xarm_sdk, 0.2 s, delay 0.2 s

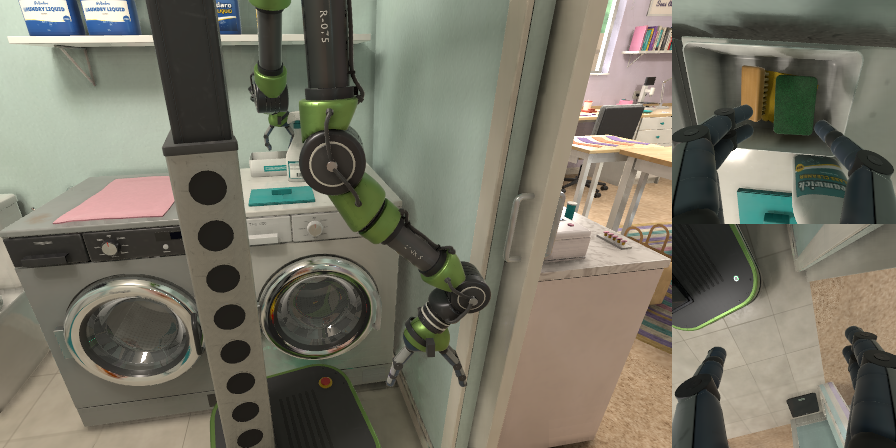R 254 -286 671, 7 -3 -100, 94 -34 8, 126, tips 0 -75 146, 12 74 147, -12 74 147. L 168 763 965, -4 10 -99, 98 -21 -6, 68, tips 0 43 146, 12 -42 147, -12 -42 146. Base. Camera -101 -761 1282, 29 87 -41, 95 -33 -2
right.set_servo_cartesian([253.5, -286.4, 670.7, 175.6, 0.2, 70.0])
right.set_gripper_position(850)
right.move_thumb(0.0, -74.9, 145.6)
right.move_index(11.5, 73.7, 146.7)
right.move_middle(-11.5, 73.7, 146.7)
left.set_servo_cartesian([168.0, 763.4, 965.4, -176.3, -5.4, 77.6])
left.set_gripper_position(457)
left.move_thumb(0.0, 43.2, 145.8)
left.move_index(11.5, -42.0, 146.9)
left.move_middle(-11.5, -41.6, 146.1)
base.move(0.0, 0.0, 0.0)

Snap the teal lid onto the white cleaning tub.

right.set_servo_cartesian([253.8, -286.4, 670.7, 175.6, 0.2, 70.0])
right.move_index(11.5, 73.6, 146.8)
right.move_middle(-11.5, 73.6, 146.8)
left.set_servo_cartesian([165.0, 763.8, 973.5, -176.1, -5.9, 77.0])
left.move_thumb(0.0, 43.1, 145.9)
left.move_index(11.5, -42.8, 146.9)
left.move_middle(-11.5, -41.7, 146.0)
base.move(0.2, -0.1, 0.0)
